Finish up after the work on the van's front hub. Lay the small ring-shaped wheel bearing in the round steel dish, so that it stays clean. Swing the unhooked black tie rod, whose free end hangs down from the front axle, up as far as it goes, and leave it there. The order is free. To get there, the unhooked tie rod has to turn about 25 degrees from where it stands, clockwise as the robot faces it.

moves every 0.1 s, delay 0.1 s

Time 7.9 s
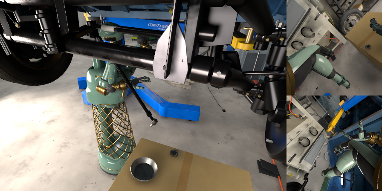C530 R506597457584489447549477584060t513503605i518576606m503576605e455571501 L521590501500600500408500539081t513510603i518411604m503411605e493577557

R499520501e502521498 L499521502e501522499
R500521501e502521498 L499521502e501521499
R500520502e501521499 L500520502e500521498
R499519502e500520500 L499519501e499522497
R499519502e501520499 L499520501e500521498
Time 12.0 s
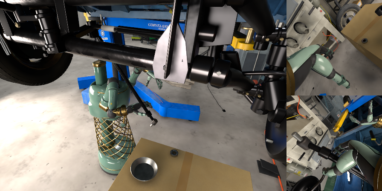C530 R509623431584489447549477584049t513508605i518571606m504567605e455605481 L521621501500600500408500539081t513510603i518411604m503411605e491610555

Rt500503500i500496500m500495500
Rt500504500i500496500m500495500
Rt500504500i500495500m500495500
Rt500504500i500494500m500495500
Rt500505500i500494500m500495500
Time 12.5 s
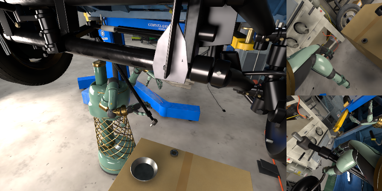C530 R509623431584489447549477584037t513512605i518565606m504559605e455605481 L521621501500600500408500539081t513510603i518411604m503411605e491610555

Rt500505500i500493500m500495500
Rt500506500i500493500m500495500
Rt500506500i500493500m500495500
Rt500506500i500493500m500495500
Rt499506500i500493500m500495500
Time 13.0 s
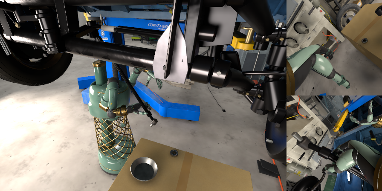C530 R509623431584489447549477584021t513520605i518555606m504552605e455605481 L521621501500600500408500539081t513510603i518411604m503411605e491610555

Rt499506500i500493500m500494500
Rt500506499i500493499m500494499
Rt500507499i500493499m500495499
Rt500506500i500498499m500497500
hold
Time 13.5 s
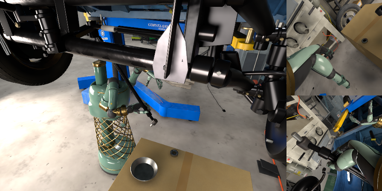C530 R510623432584489447549477584004t513529604i518547606m504543605e455605481 L521621501500600500408500539081t513510603i518411604m503411605e491610555

R499500500t501506498i499492497m500499499
Rt502518492i499484494m500495497
Rt504528484i498476488m501491494
Rt504528484i496475487
R503498501499500499500m501494497
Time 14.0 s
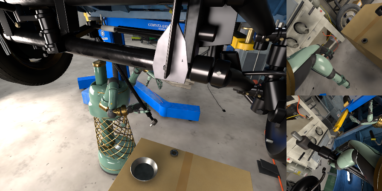C530 R510623431584488447549477584000t514534603i520544605m503538602e455605481 L521621501500600500408500539081t513510603i518411604m503411605e491610555

R507495502499500497500m501497498
R512490502499500496500t503523487
R517486503499500495500m500497498
R523482503498500493500t504523487
R528479502498500491500i497481489m500496498
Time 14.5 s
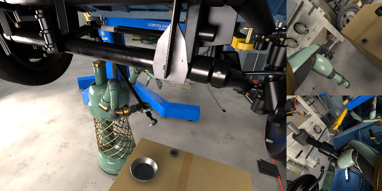C530 R514619430583483447548474584000t512538601i518540604m504536601e457606481 L520621500500600501408500539081t513510603i518411604m503411605e491610555

R534474502498500489500t503524487
R537471503499500489500
R536469503499500488500
R532468504499500488500t504524486m500496498
R527470504499501490500i497480489
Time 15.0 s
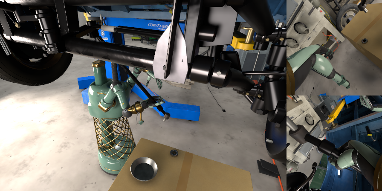C530 R530606428579466449542468585000t513538601i518540605m504536601e463610477 L520620500500600500408500539081t513510603i518411604m503411605e492610556

R523473505499501491500m500496498
R517479505499501493500i497480489
R512485506500501495500
R508491506500501496500i497480488m500495497
R504495506500501498500t505525487 L499502504
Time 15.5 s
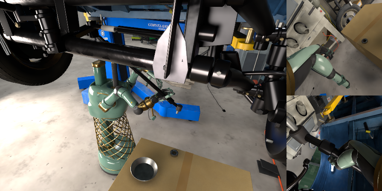C530 R541593426573454450536464586000t512539601i518539605m504535601e468616473 L521620500500600500408500539081t513510603i518411604m503411605e492609556

Rt505525486
hold
Rm500494497
R504496507
R505495507500501499500
R505494507500501498500
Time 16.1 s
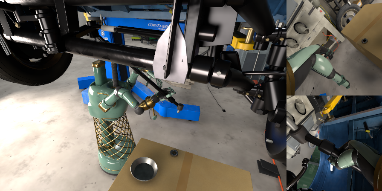C530 R541593426573454450536464586000t512539601i518539604m504535602e468616473 L520620500500600500408500539081t513510603i518411604m503411605e492609556

R506494507
R506494507500501498500
R505494507
R505494507501501498500
R506494507
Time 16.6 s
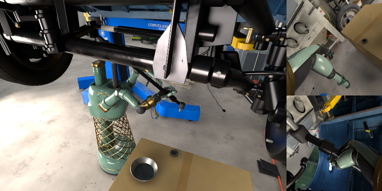C530 R542591426572452450536464586000t512539601i518539604m504535602e469617472 L520620500500600500408500539081t513510603i518411604m503411605e492609556

R505494507
R505494507500501498500
R505494508
R505494507500501498500
R505493507
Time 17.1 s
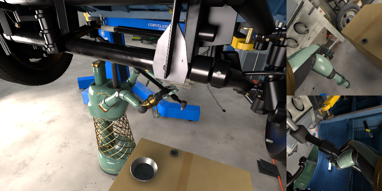C530 R544589426571450450535463586000t512539601i518539604m504535602e470618471 L520620500500600500408500539081t513510603i518411604m503411605e492609556

R505493508501501498500
R505494508
R504494508500500498500
R505494508
R505494507500501498500
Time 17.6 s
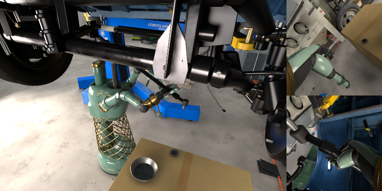C530 R545587426570449450534462586000t512539601i518539604m504535602e470620470 L520620500500600500408500539081t513510603i518411604m503411605e492609556

R504494508
R505494508
R505493508500501498500
R504493508
R504494508501501498500
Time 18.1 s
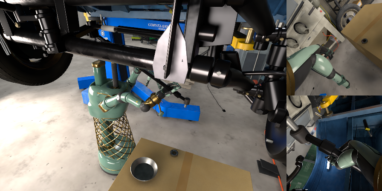C530 R546584426569447450533462586000t512539601i518538604m504535602e472623468 L520620500500600500408500539081t513510603i518411604m503411605e492609556

R504494508501501498500
R504493508
R504494508500501498500
R503494509
R502495510
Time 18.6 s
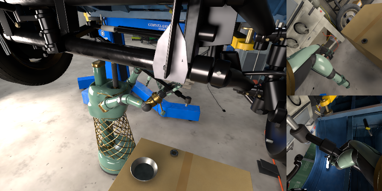C530 R548583425567445450533462586000t512539601i518538604m504535602e473626466 L520620500500600501408500539081t513510603i518411604m503411605e492609556

R499500506500500500500
hold
Rt505524486
hold
R500499506 L498502504
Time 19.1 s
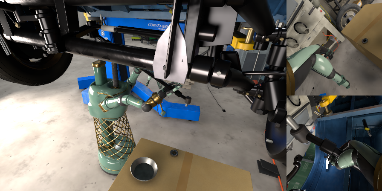C530 R547583425568445451532462587000t512539601i518538604m504535602e472626465 L521620501500600500408500539081t513510603i518411604m503411605e492609556

hold
Rt504521489i497484491m500498499
R499499507t502499501i500504501m499516505
Rt501470505i501530504m498534506
R499499507t501458503i502539501m498544503
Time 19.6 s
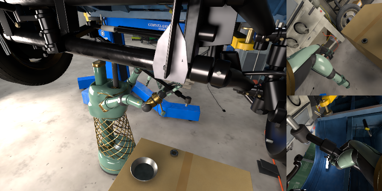C530 R547583425568445451532462587000t512539601i518540605m503537602e472626466 L521620501500600500408500539081t513510603i518411604m503411605e492609556

Rt501457499i499534499m501530500
R497501504t501468494i498520497m502518497
R495502501t500480494 L498502499
R495502500t500490497
R495502502t500505502i500501500m500502500
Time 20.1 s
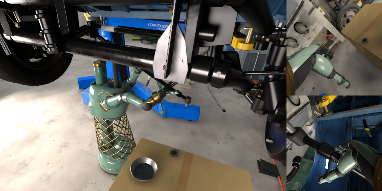C530 R547583427567445450532462586081t513487602i518582605m504581605e472624467 L521621501500600500408500539081t513510603i518411604m503411605e491610555

R493504505t500511503
R490507509t499510503
R487511514
R482516517500500501500t500503501
R478521518502500502500
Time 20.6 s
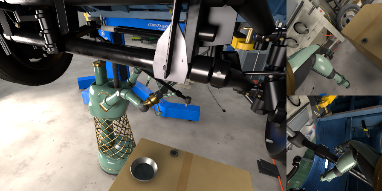C530 R543587429567445450533462586076t513494604i518583605m504583605e469617472 L520621501500600500408500539081t513510603i518411604m503411605e491610555

R479527517505502504500t500501500
R486534514509503508500
R495536510511504511500
R502533507513504512500
R505530504514504512500
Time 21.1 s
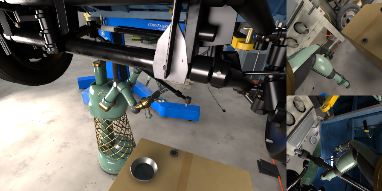C530 R535603436570459441541456580074t513496604i518583605m504583605e464609484 L520621501500600500408500539081t513510603i518411604m503411605e491610555

R507529503513505512500
R507528502513505512500
R507528501513505512500
R508528501513504512500
R509528501514504512500
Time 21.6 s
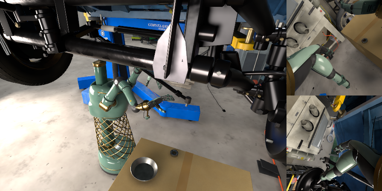C530 R539620437569492428559449563074t513496604i518583605m504583605e465608491 L520621501500600500408500539081t513510603i518411604m503411605e491610555

R509529501514505512500
R508529501513505512500
R506528501513505512500
R506527501513504511500
R506526501513504511500
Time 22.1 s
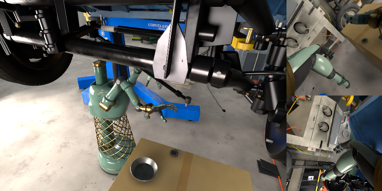C530 R543637436561525425575450544074t513496604i518583605m504583605e467609493 L521621501500600500408500539081t513510603i518411604m503411605e491610555

R507526500514505512500
R508526500514505512500
R507527500513504512500
R506527500513504512500
R507528500513504511500
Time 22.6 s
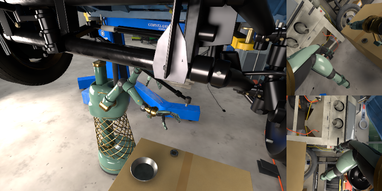C530 R547653436545556431588459525074t513496604i518583605m504583605e469611490 L521621501500600500408500539081t513510603i518411604m503411605e491610555

R508529500513504511500
R508529499513504512500
R508528499513504512500
R507529498513505511500
R507530498513505511500
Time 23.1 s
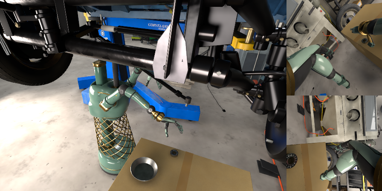C530 R551670435525580445597476509074t513496604i518583605m504583605e472617478 L521621501500600500408500539081t513510603i518411604m503411605e491610555

R507530499512504510500
R505529499511503509500
R503528500508502507500
R502525500505502505500
R501520501
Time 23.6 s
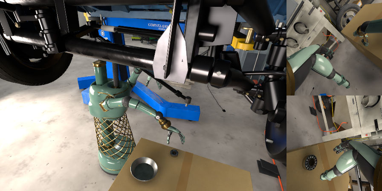C530 R554687434505592462600494498074t513496604i518583605m504583605e478633468 L521621501500600500408500539081t513510603i518411604m503411605e491610555

R499513502501500500500
hold
R499501502
hold
hold
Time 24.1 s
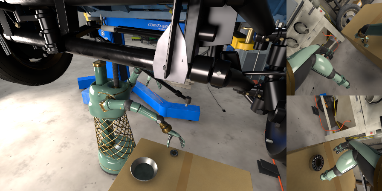C530 R555693434503593464600495497074t513496604i518583605m504583605e480637467 L520621501500600500408500539081t513510603i518411604m503411605e491610555

R498508500
R498517499
R498521499
R499520500
R499518501
